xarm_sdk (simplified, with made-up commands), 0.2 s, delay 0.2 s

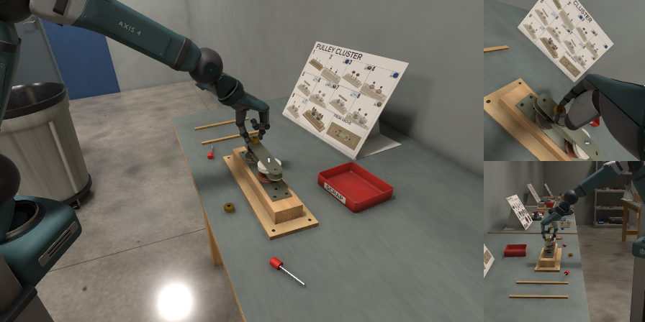R 411 -457 132, 0 0 -100, 59 -81 1, 10, tips 16 29 124, 16 64 126, 6 44 70. Base. Camera -323 -593 505, 84 20 -51, 19 -98 -7
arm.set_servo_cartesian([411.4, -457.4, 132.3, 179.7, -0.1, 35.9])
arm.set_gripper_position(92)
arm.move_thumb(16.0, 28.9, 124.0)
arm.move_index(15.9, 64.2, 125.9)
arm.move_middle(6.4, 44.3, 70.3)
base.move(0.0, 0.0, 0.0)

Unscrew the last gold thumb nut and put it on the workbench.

arm.set_servo_cartesian([411.6, -457.4, 132.0, 179.7, 0.0, 35.9])
arm.set_gripper_position(0)
arm.move_thumb(9.9, 41.7, 121.0)
arm.move_index(21.9, 51.7, 121.6)
arm.move_middle(6.4, 44.4, 70.1)
